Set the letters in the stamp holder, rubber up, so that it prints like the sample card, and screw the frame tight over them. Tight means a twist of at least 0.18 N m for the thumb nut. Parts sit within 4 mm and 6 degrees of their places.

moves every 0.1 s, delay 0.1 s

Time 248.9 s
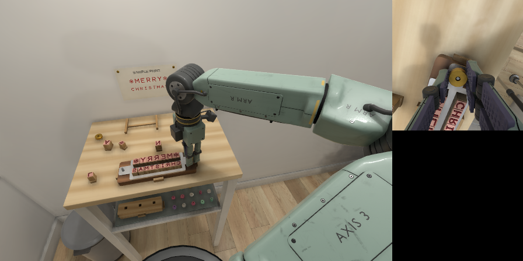C543 R493609337500600500552500415028e566539284

hold
R500499500500496500500e503507503
R500499500500484500500e509529511
R500500501500471500500e511538514
R500501501500459500500e507532512
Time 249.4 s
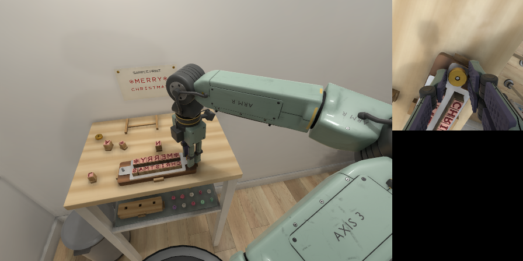C543 R493609337500600500576500434030e569549287

R500500500500451500500
R500501499500449500500
R500501500500448500500
R500500500500449499500
R500500500500449499500
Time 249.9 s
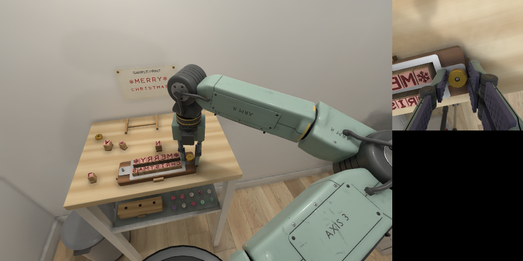C543 R493609337500600500599500514030e571561291

R500500500500448500500e500504502
R500500500500449500500e500502501
R500500500500448500500e500502501
R499500500500448500500e499498500
R500500500500449500500e499494498
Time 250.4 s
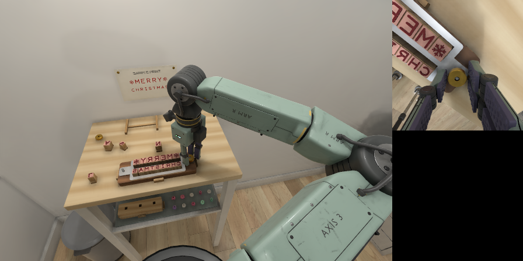C543 R493609337500600500535500594030e571563292

R500500499500453500500e500502500
R500500500500462500500e500508503
R500500500500473500500e500501501
R500500500500487500500e500496499
R500500500500496500500e499497499
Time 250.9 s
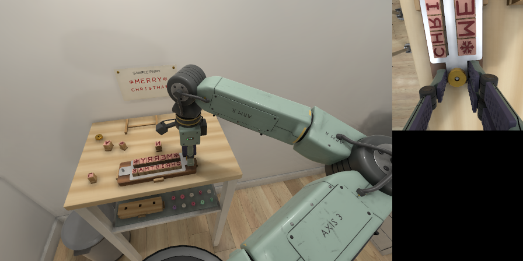C543 R493609337500600500485500599030e571563292

hold
hold
hold
R500500500500500500492
hold
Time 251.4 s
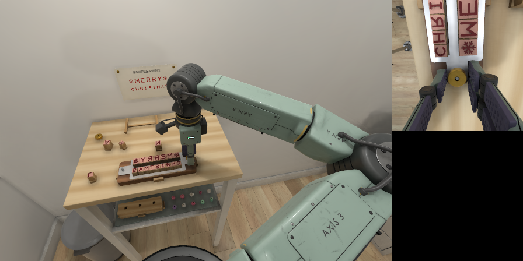C543 R493609337500600500485500599030e571562292

hold
hold
hold
hold
R500500500500513500497
R500500500500527500500
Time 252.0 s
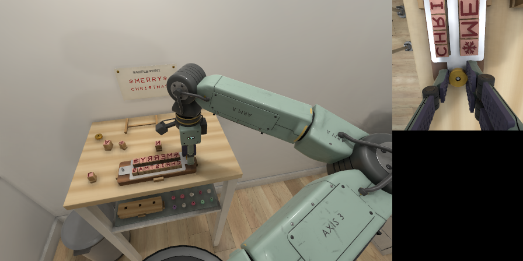C543 R493609337500600500491500600024e571561292

R500500500500540500500
R500500500500547500500
R500500500500550500500
R501500500500552500500
R501500500500553500500
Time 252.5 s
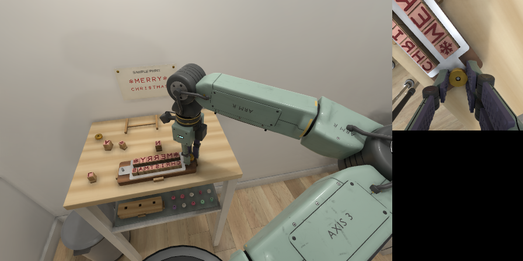C543 R493609337500600500562500578024e570552288

R501500500500552500500e498492499
R500500500499551500500e499498501
R500500500499552500500e500504502
R500500500500551499500e499500500
R500500500500552499500e500503502
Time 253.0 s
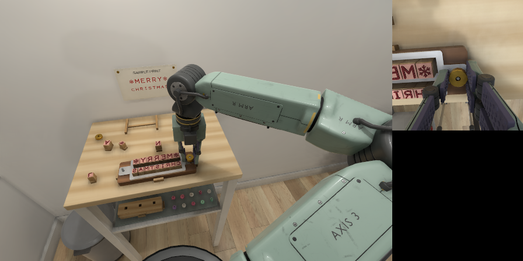C543 R493609337499600500600501494024e569549288

R501500500500553500500e500498500
R500500500500551500500e500498499
R500500500500541500500e500503501
R500500500500530500500e500502501
R500500500500516500500
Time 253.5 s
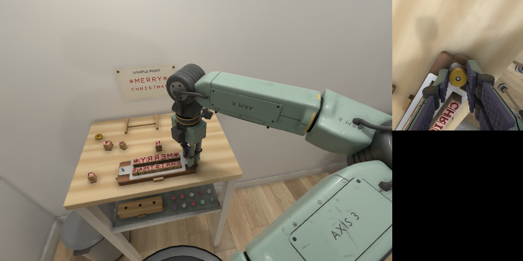C543 R493609337500600500557500418024e569550288

hold
hold
R500500500500500500506
hold
hold
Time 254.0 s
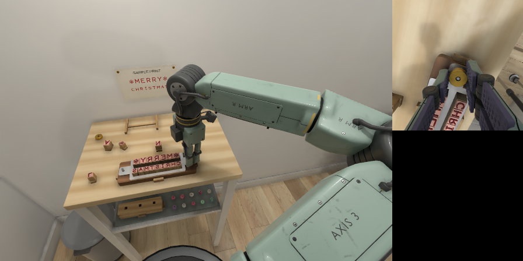C543 R493609337500600500552500415026e569549288

hold
R500500500500497500500
R500500500500487500500
R500499500500474500500
R500500500500462500500
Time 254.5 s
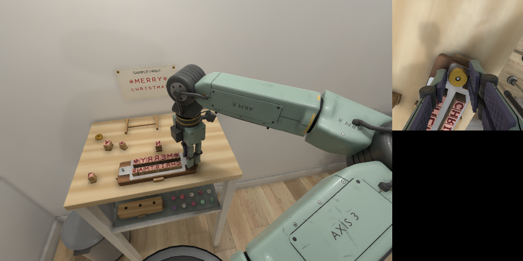C543 R493609337500600500568500427030e570552288

R500501500500453500500
R500500500500450500500
R500500500500449500500e501522509
R500500500500448500500
R500500500500448500500e500505502
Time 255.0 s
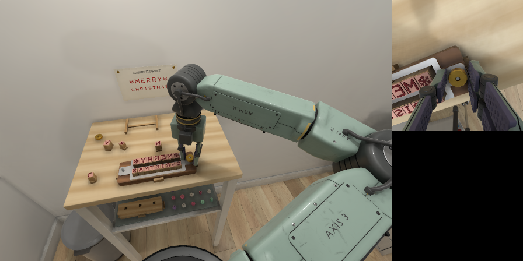C543 R493609337499600500600501500030e571563292

R500500500500448499500e499500501
R501500500500449499500e500497499
R500500500500448500500e500498499
R500500500500447500500e501505501
R500500500500447500500e501500499
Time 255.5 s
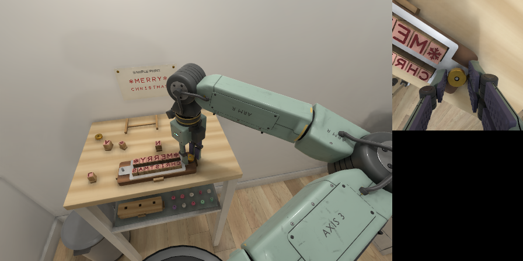C543 R493609337500600500556500583030e570562293

R500500500500451500500e500498499
R500500500500460500500e501504501
R500500500500471500500e500501500
R500500500500484500500e500496499
Re500497499
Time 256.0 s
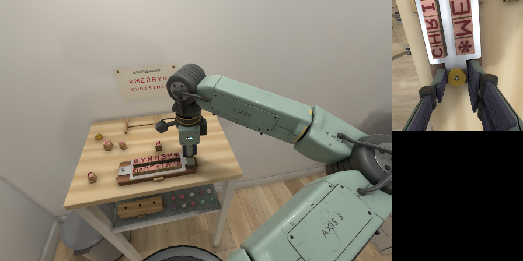C543 R493608337500600500486500599030e571562292

hold
hold
hold
R500500500500500500492
hold
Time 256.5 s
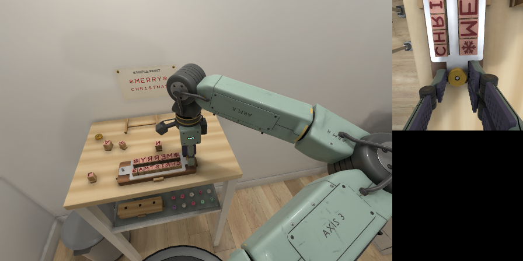C543 R493609337500600500485500599029e571562292

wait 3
R500500500500500500497
hold
hold
R500500500500513500500
R500500500500527500500
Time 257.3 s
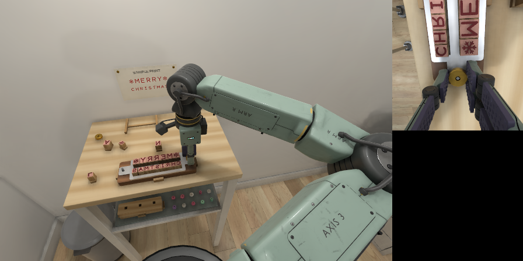C543 R493609337500600500487500599024e571561292

R501500500500539500500
R501500500500548500500
R500500500500550500500
R500500500500552500500
R501500500500553500500e497482494
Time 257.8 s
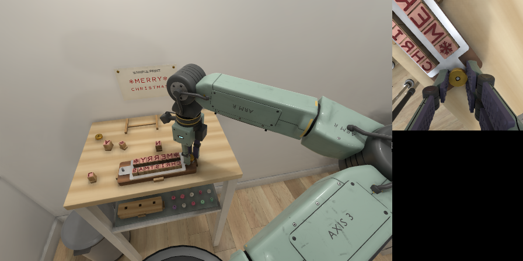C543 R493609337500600500562500579024e570551288

R501500500499553500500e499495498
R501500500499551500500e499499500
R500500500500551500500e500503502
R500500500500551499500e499496499
R500500500500552500500e500501501
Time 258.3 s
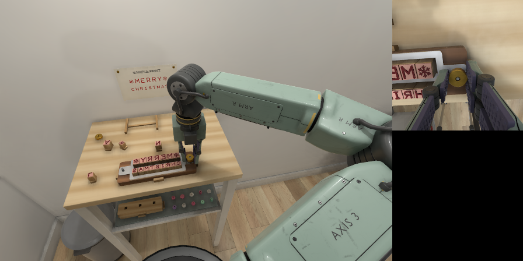C543 R493609337500600500600500494024e569549288

R500500500500552500500e500499500
R500500500500550500500e501504502
R500500500500541500500e500503501
R500500500500530500500e499498499
R500500500500516500500
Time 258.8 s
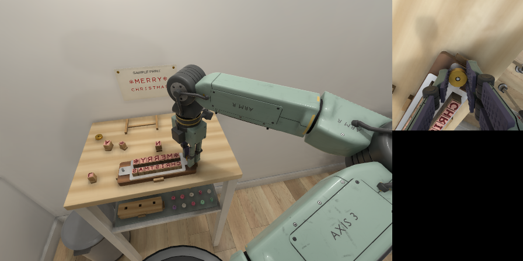C543 R493609337500600500557500418024e569550288

hold
hold
R500500500500500500506
hold
hold
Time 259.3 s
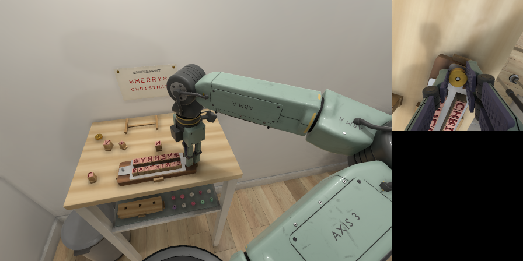C543 R493609337500600500553500415025e569549287

hold
R500500500500498500500
R500500500500487500500
R500500500500474500500
R500500500500462500500
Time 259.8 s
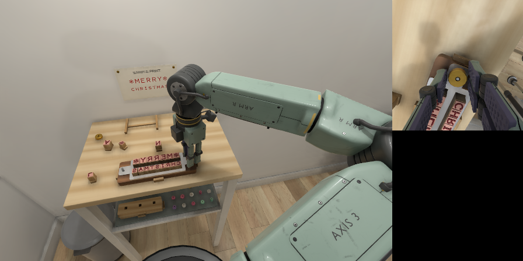C543 R493609337500600500564500423030e570551288

R500500500500453500500
R499500500500449500500
R500500501500449500500
R500501500500449500500
R500500500500448500500e500506503
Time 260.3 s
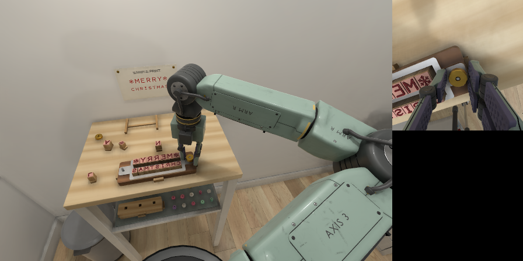C543 R493609337499600500600501500030e571561292

R500500500500448499500e500502502
R501500500500448499500e500504502
R500501500500449500500e500499499
R500500500500448500500e500501500
R500499499500448500500e500496498
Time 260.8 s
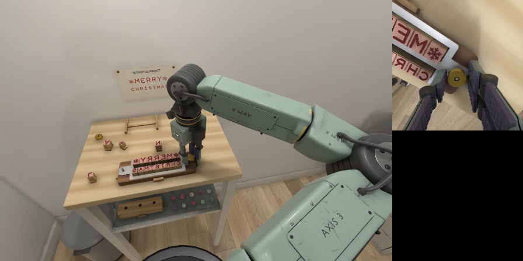C543 R493609337500600500548500588030e570562292

R500500500500450500500e501498499
R500500500500460500500
R499500500500471500500
R499500501500484500500
R500500500
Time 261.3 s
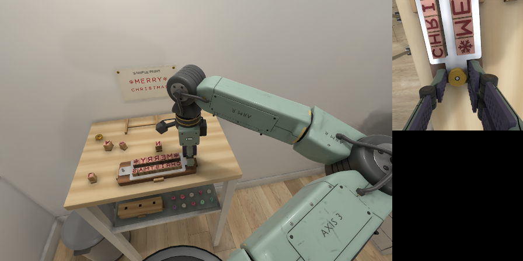C543 R493609337500600500485500599030e570564293

hold
R500500500500500500492
hold
hold
hold
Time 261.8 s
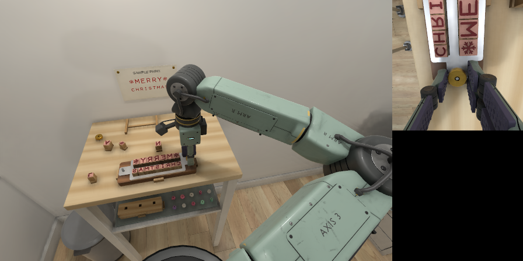C543 R493609337500600500484500599024e570564293

hold
R500500500500500500497
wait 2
R500500500500513500500
R500500500500527500500
R501500500500540500500
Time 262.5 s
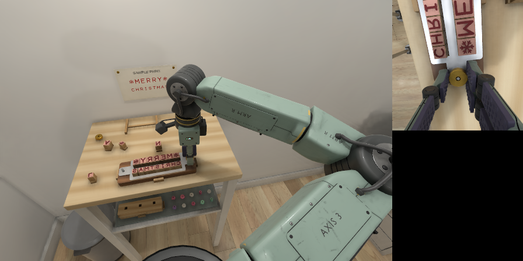C543 R493609337500600500510500599024e570562293

R501500500500547500500
R501500500500552500500
R501500500500553500500
R501500500500551500500
R501500500500551499500e497483493
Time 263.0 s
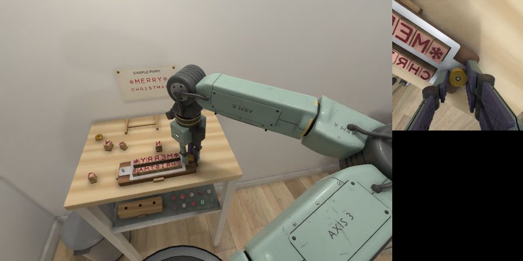C543 R493609337499600500582500557024e570552288

R501500499500551499500e499495498
R501500499500552500500e499494498
R501500500500552500500e500499500
R501500500500552500500e499498500
R501500500499552500500e500504501
